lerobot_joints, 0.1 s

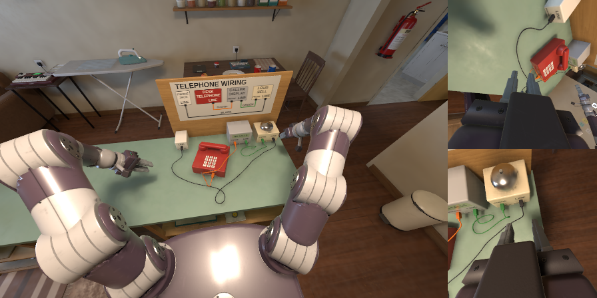R joints 33 39 12 84 54 23 -80, 573 -441 170, 57 0 -82, 0 -100 0, 40. L joints 33 16 32 92 47 52 -36, 450 286 188, 28 -50 -82, 41 -71 57, 22. Torso joints 704. Base. Camera 18 -10 775, 64 -9 -76, -14 -99 0
{"right_j1.pos": 33.2, "right_j2.pos": 38.8, "right_j3.pos": 12.4, "right_j4.pos": 84.5, "right_j5.pos": 54.1, "right_j6.pos": 22.7, "right_j7.pos": -80.1, "right_grip.pos": 42, "left_j1.pos": 32.7, "left_j2.pos": 16.5, "left_j3.pos": 31.9, "left_j4.pos": 92.1, "left_j5.pos": 46.5, "left_j6.pos": 52.1, "left_j7.pos": -35.9, "left_grip.pos": 23, "t1.pos": 703.6, "forward.pos": 0.0, "left.pos": 0.0, "turn_left.pos": 0.0}

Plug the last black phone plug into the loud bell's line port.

{"right_j1.pos": 33.4, "right_j2.pos": 38.2, "right_j3.pos": 11.7, "right_j4.pos": 85.2, "right_j5.pos": 52.4, "right_j6.pos": 23.3, "right_j7.pos": -78.5, "right_grip.pos": 42, "left_j1.pos": 32.6, "left_j2.pos": 16.5, "left_j3.pos": 31.9, "left_j4.pos": 92.1, "left_j5.pos": 46.5, "left_j6.pos": 52.1, "left_j7.pos": -35.9, "left_grip.pos": 23, "t1.pos": 703.5, "forward.pos": 0.1, "left.pos": 0.0, "turn_left.pos": 0.0}
